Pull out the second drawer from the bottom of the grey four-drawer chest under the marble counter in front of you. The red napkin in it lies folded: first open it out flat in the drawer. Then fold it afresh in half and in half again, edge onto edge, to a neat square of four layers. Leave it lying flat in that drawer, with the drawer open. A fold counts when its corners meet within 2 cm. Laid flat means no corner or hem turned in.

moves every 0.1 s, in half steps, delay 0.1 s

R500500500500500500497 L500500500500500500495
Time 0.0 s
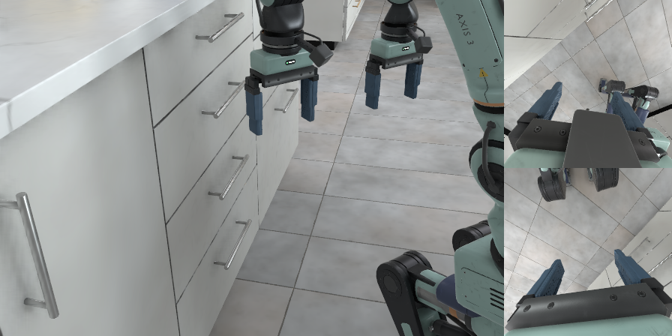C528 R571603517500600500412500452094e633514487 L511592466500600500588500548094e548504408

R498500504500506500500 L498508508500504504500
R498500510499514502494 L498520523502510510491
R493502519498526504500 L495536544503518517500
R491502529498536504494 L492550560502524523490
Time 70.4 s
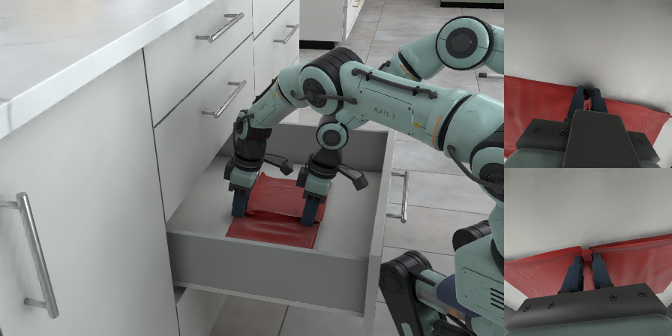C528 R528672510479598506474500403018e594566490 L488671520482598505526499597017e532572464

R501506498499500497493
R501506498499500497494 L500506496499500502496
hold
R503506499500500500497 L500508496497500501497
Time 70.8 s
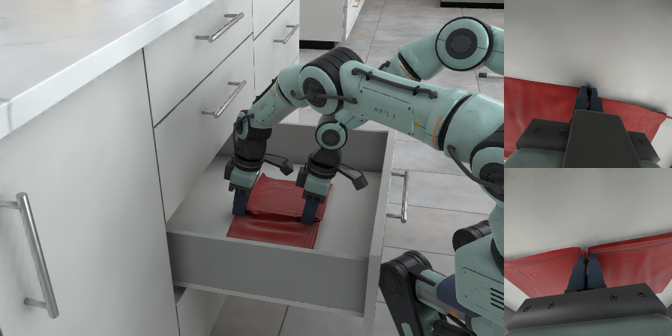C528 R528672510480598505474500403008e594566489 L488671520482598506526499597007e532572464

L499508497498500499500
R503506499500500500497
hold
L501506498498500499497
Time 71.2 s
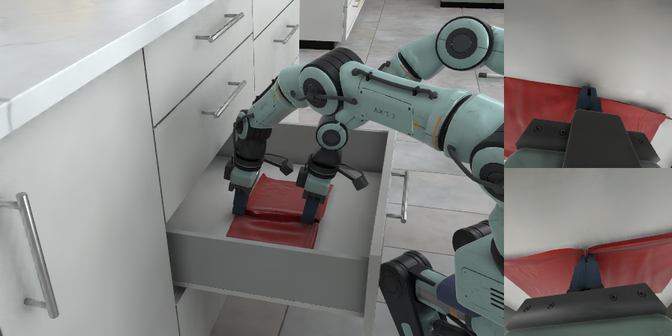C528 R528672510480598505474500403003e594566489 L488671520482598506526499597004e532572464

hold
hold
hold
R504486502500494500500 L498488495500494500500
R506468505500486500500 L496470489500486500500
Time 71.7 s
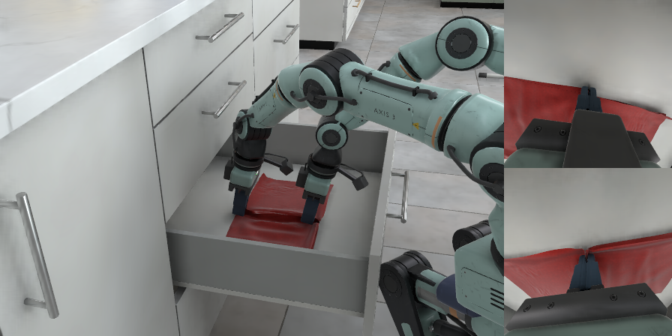C528 R528672510480598505474500403003e594566490 L488671520482598505526500597003e532572464

R510454516500468500500 L498456475500468500500
R515450525500454500500 L502450461502454501500
R520442529501448498500 L509442451503448499500
R519426526504450500500 L513426453504450500500e505404476
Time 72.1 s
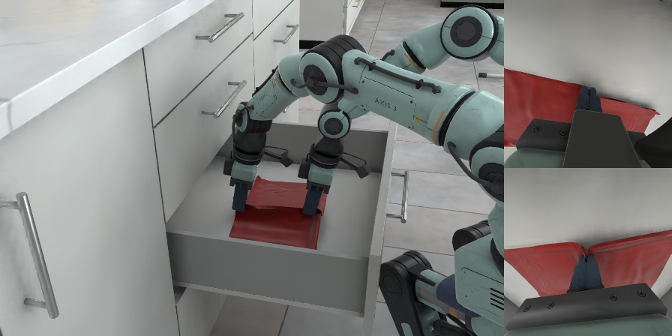C528 R529665513479598502493500400003e599561495 L489665516481598502508499600003e533561463

R511404523513456500500 L511404461513454500500e508388464
R502394523522458501500 L508392464521458503500e513378453
R491394520529456504500 L501392459526456505500
R485404517531452505500 L502402448531452505500
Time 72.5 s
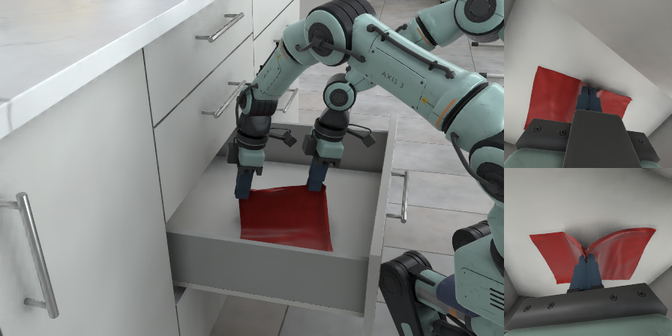C528 R531649517478597504519508402003e605549496 L491649509480598506481491598003e535542456

R478418510532448506500 L502418439531448505500
R471430506531446505500 L502430433531446505500
R455440506530446507500 L495440434529444509500
R444448512529446509500 L487448441528444511500
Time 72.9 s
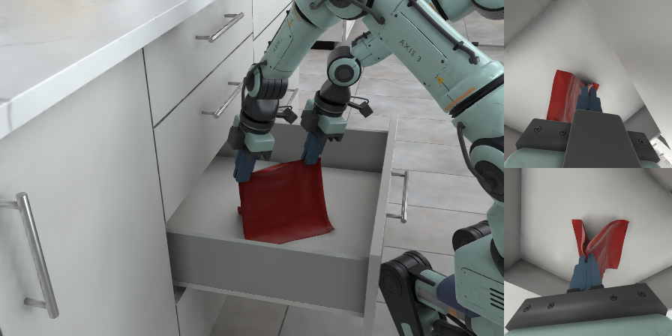C528 R527635519471595514547526416003e607542494 L491635499473595516454473585003e540525447

R433454520527446513500 L483454455527444513500
R430458527528446515500 L485458466525446514500
R429462535527448519500 L488462479525446518500
R424464535527448522500 L487466485523446522500
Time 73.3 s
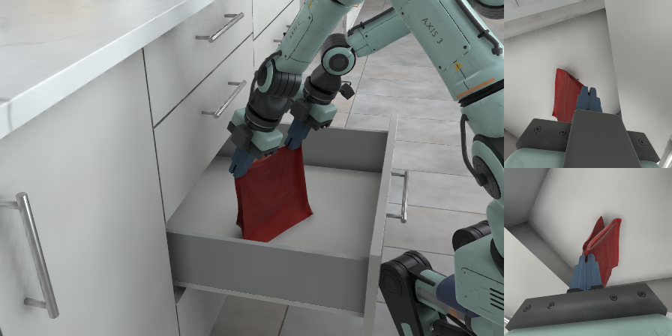C528 R516627522460590518567542439003e606544495 L489627491460590520433457560003e551518448

R415470536526448525500 L482472492523446526500
R410478533522450528500 L475476497521448530500
R410490533520458529500 L465486504519458531500
R415500531515468529500 L458496509515468529500
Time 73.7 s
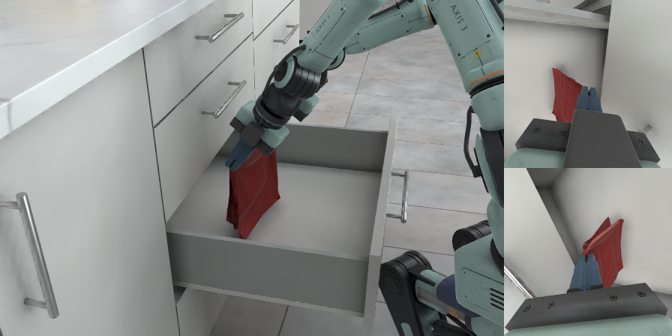C528 R502622527442580515574559468003e604556498 L486623490442580516426440532003e569523461

R431510525512482526500 L456508510511480525500
R448516518509492519500 L458516509507490519500
R471514511 L472516507
R485508504502500505500
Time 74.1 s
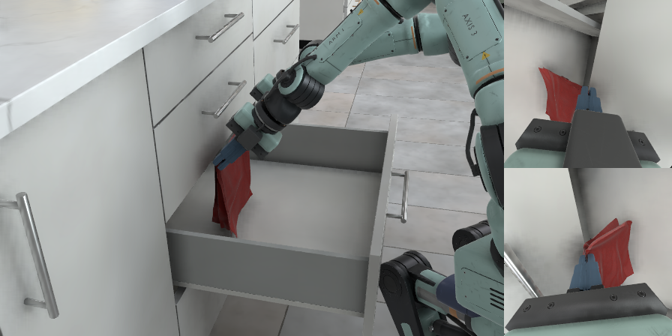C528 R490624531430571513568571480003e600568497 L479624492430570513433429519003e574534470

hold
hold
hold
hold
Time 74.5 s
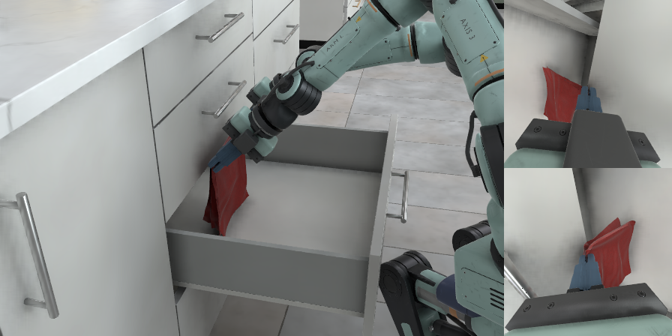C528 R489624531429570513567572480003e599569497 L478624492429569514433428519003e574534471

R502500501
hold
hold
hold
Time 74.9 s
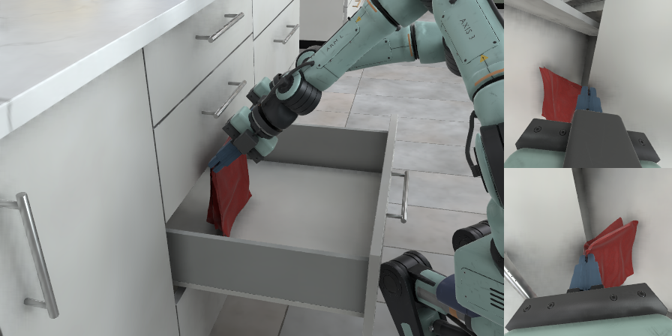C528 R489625531429570513567572480003e599569497 L478625492429569514433428519003e574534471

hold
hold
hold
hold
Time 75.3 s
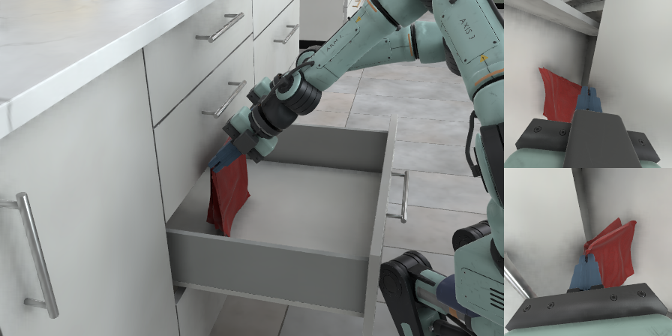C528 R489625531429570513567572480003e599569497 L478625492429569514433428519003e574534471

hold
hold
hold
hold
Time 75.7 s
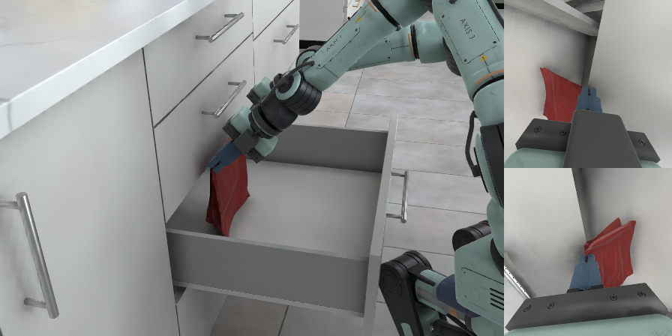C528 R489624531429570513567572480003e599569497 L478625492429569514433428519003e574534471

hold
hold
hold
hold
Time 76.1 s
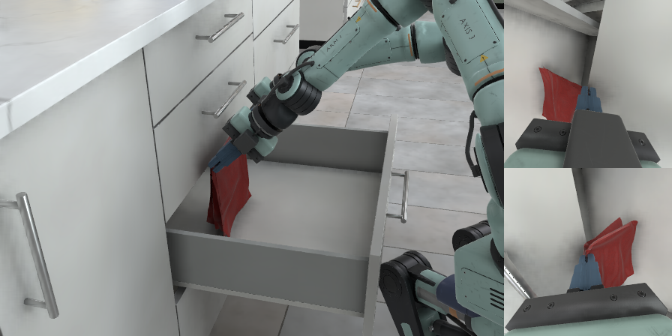C528 R489624531429570513567572480003e599569497 L478625492429569514433428519003e574534471

hold
hold
hold
hold
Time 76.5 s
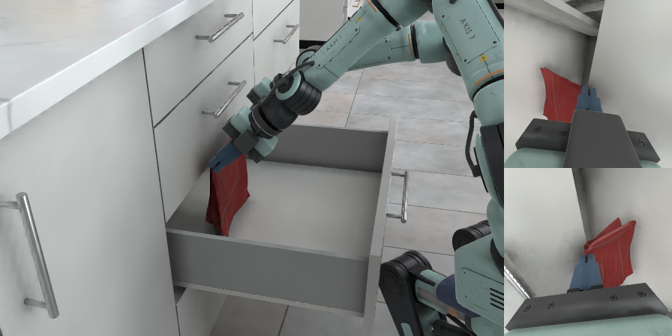C528 R489624531429570513567572480003e599569497 L478625492429569514433428519003e574534471

R523502493 L524502491
R547508484500500496500 L549508485499500497500
R574522479498500490500 L574522477497500492500
R584542475495500487500 L582538474495500487500
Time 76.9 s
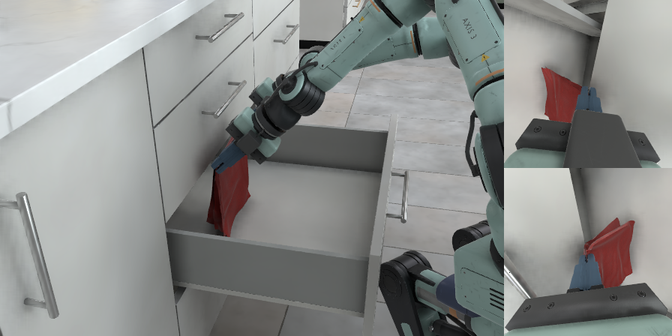C528 R494625530430570513567571481003e604562501 L483625491430570514433429519003e578533470

R589562475494500484500 L585558473494500484500
R590572473495500482500 L585570473495500482500
R589580475495500482500 L585578473495500482500
R585584473493500481500 L582584474495498482500
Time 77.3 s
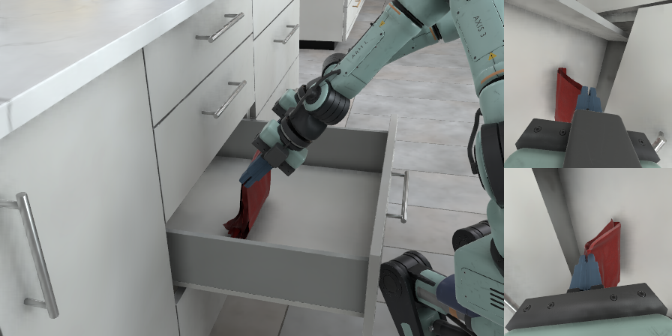C528 R508635526436576511574564479003e610554503 L497635487436576512427435522003e583534471

R584588475494500480500 L582586474493498481500
R582588474493500477500 L582588474492500479500
R582586476493500477500 L580586475493500477500
R577584476493500477500 L577584476493500477500
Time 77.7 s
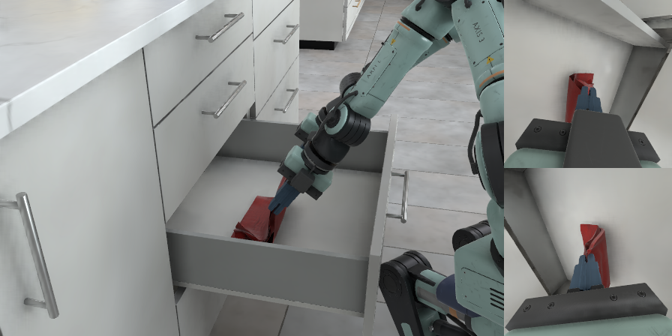C528 R522649522446584508580555477003e611553504 L511649482445583509420445523003e584538474

R571582480493500477500 L570580477493500477500e465520510
R564576481493500477500 L565576479493500477500e458520509
R553566485494500480500 L554566483495500478500e459518508
R546556486495500482500 L543554487495500482500e466520506
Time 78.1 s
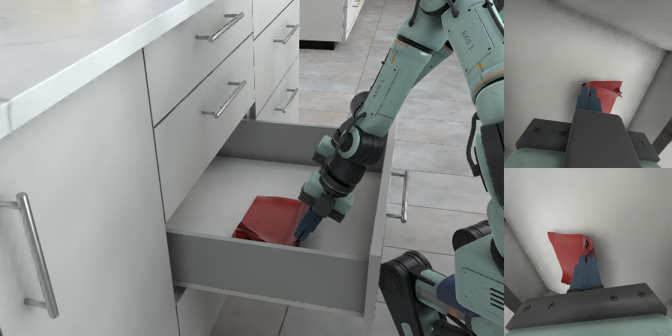C528 R534663518457590505587543475003e611557505 L523663479456590505414457525003e578542476

R533542491498500486500 L533540491496500485500e472518504
R523530493497500488500 L523528493496500489500
R512516497
R505506498 L505506498
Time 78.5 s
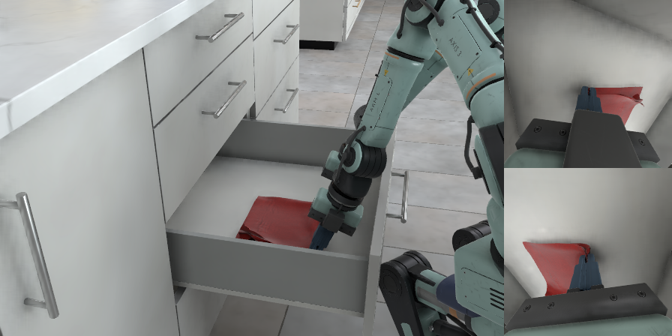C528 R540670517465594503590535474003e610560506 L528670478464593503410465526003e575545476

hold
hold
hold
R503504499498500495500 L505504498499500493500
R507506499498500490513 L508508497497500488513
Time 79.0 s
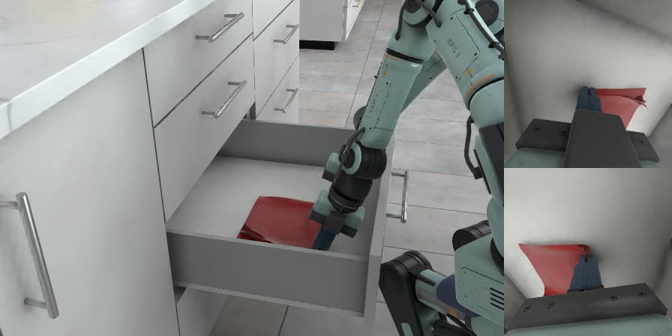C528 R540670517466594502590534474003e610560506 L529670477465593503410465526003e574544476

R510506498495500487500 L511506496496500485500
R513504495496500485517 L510504498495500487506
R516500494496500485500 L515500496495500487500
R519498493496500485500 L519500493494500484500
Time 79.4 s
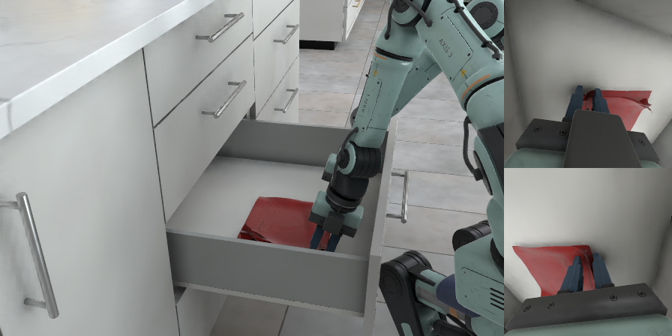C528 R542671516473596500593526473022e610562506 L530671477472596501408473527021e568543474

R522494495494500484500 L524496491495500482500
R522486495494500484500 L521486492495500482500
R518466499495500487500 L517466492497500488500
R510446502498500490507 L503444493498504490505
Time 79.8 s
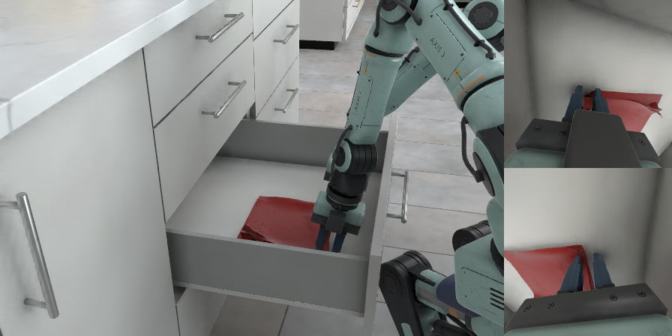C528 R546670515482598498595517472022e611561506 L534670475481598498405483528022e561538470

R504428515 L477426492499530493500
R502424525499500497503 L449422492501560494506
R501434531 L428440502503590497500
R501450531 L418464515509602500500
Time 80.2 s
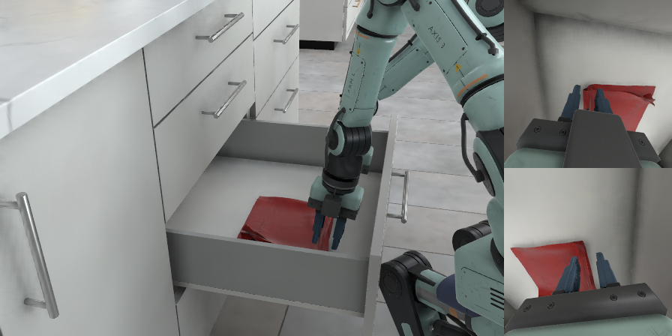C528 R546658518485599497595514472032e614554506 L530658474486599501412487546029e553527458

R500466529 L414484529511608505500
R499476526500500500503 L412492534514608509500
R501482522 L417494537516602512500
R501486518 L424496535517594515500
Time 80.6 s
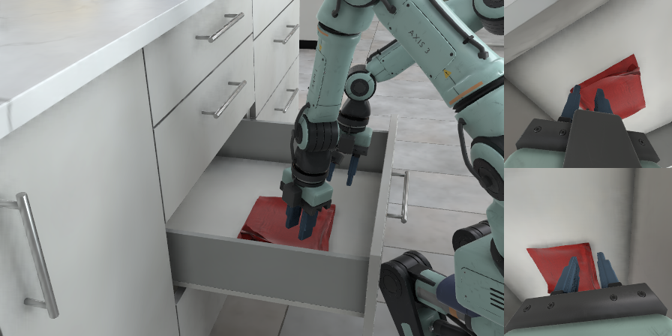C528 R547652523485599497595514472035e616553507 L516655478488598516456481588029e536528445

R500488513 L430498532520584514500
R499490511 L439502531519574511500
R499494506 L443504529521568507500e407558400
R497494505 L448506531522564506500e412574395
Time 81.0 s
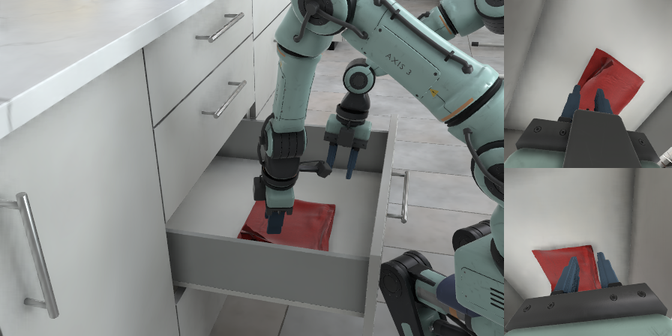C528 R547650525485599497595514472035e616553508 L504655484493595530504470595029e521535430

R499496506 L449510534526566501500e413598389
L450512536529564500500
R500498504 L454512532529554498500
L464510525525540498500
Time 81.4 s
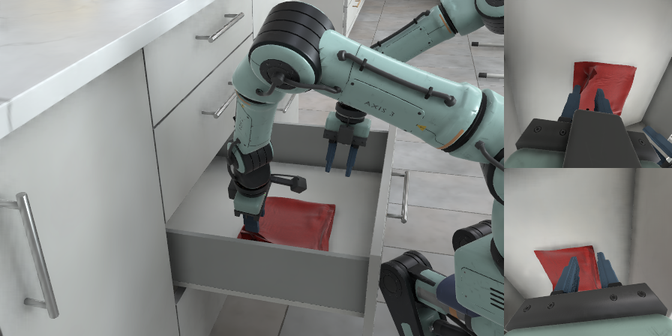C528 R546649526485599497595514472035e616553508 L496657489506590544538457582029e507552413

L480506515516524499500
hold
hold
hold
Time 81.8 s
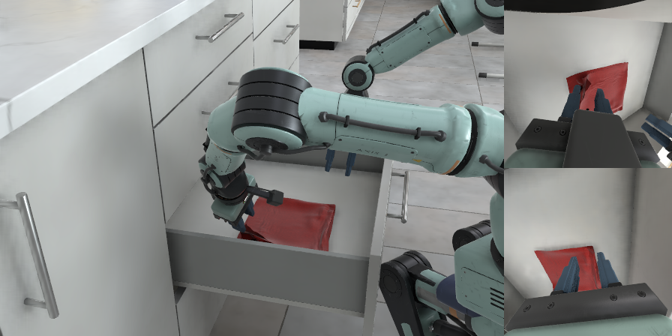C528 R546649526485599497595514472035e616553508 L492658492513585550549450572029e505561407

hold
L500500500
L503502499498500499508
L512506497490500498500
L524516496480502495512
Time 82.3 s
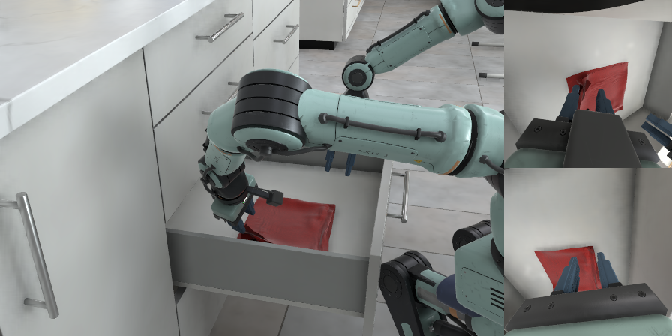C528 R546649526485599497595514472035e616553508 L493658491514586549548451572037e505560408

L536526494469504495500
L537536495465504495500
L530544501470502497500
L522546506481500498500
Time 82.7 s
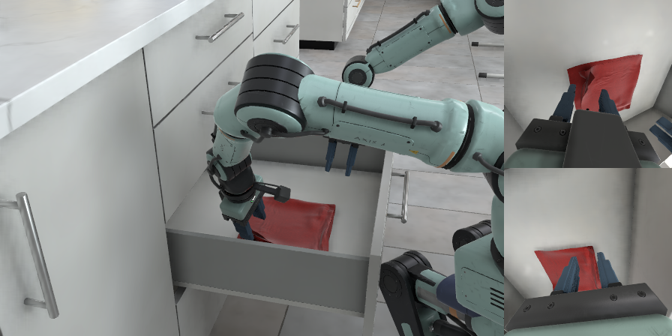C528 R546649526485599497595514472035e616553508 L498663491517593533549462579045e507559419

L514540509
L508528506496500500500
hold
hold
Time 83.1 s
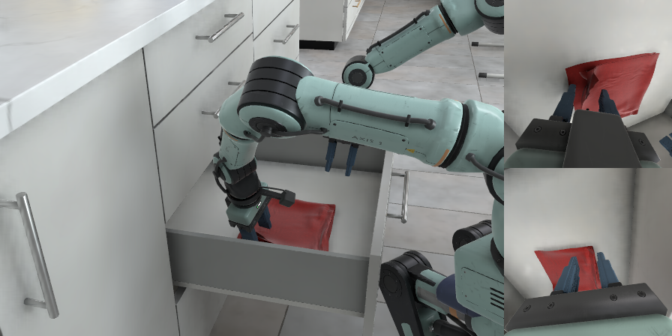C528 R546649526485599497595514472035e616553508 L500669492518594529548466581045e507562423

hold
L502506501488500508494
L503512503475500515500
L504512506467500520493
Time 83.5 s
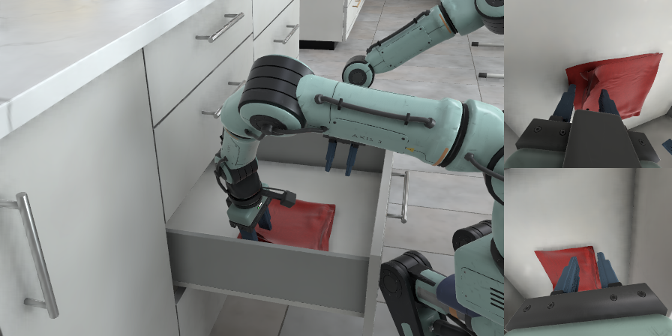C528 R546649526485599497595514472035e616553508 L500670492515596524549472582039e509561427

L501510507468500521492
L500506504478500514500
hold
hold
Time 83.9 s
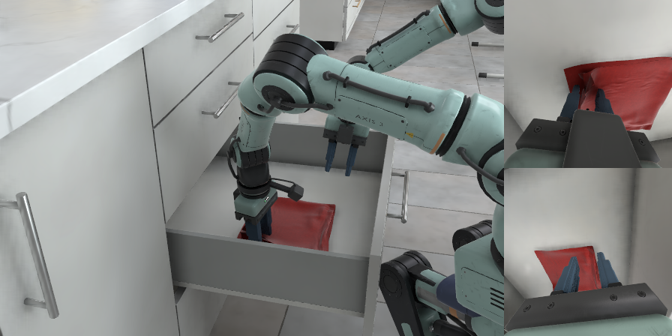C528 R546649526485599497595514472035e616553508 L501671493506599509551489585031e513559438

L500500500500500500493
hold
L500500500500500500493
hold
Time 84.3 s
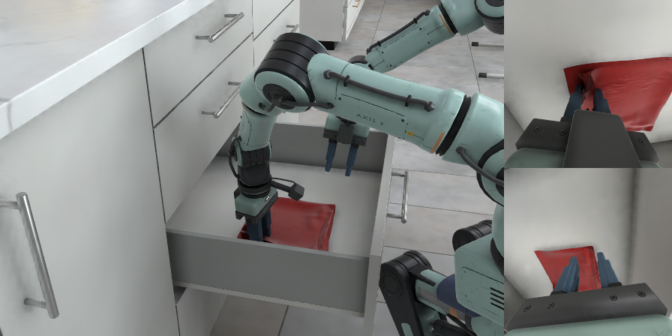C528 R546649526485599497595514472035e616553508 L501671493506599509551489585017e513559438

L500500500500500500493
hold
L500500500500500500496
hold
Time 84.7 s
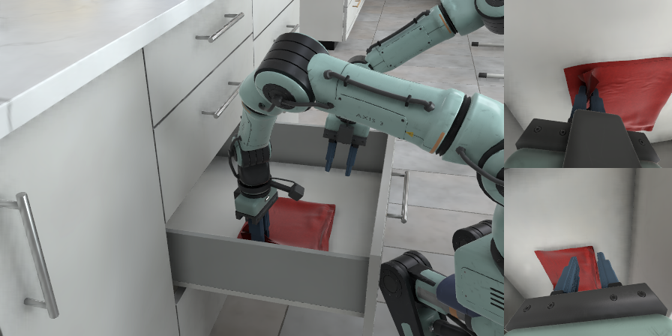C528 R546649526485599497595514472035e616553508 L501671493506599509551489585004e513559438

L500500500500500500497
hold
hold
L499494502509500495500
L501484503516500490500
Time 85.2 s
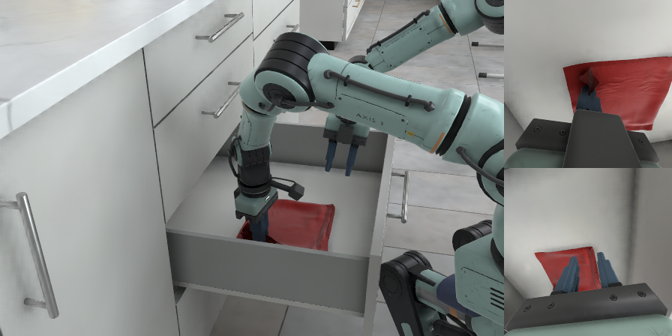C528 R546649526485599497595514472035e616553508 L501671493506599509551489585002e513559438

L500474504525500485500
L502468505527500484500
L501470507525500485500
L501478507519500487500
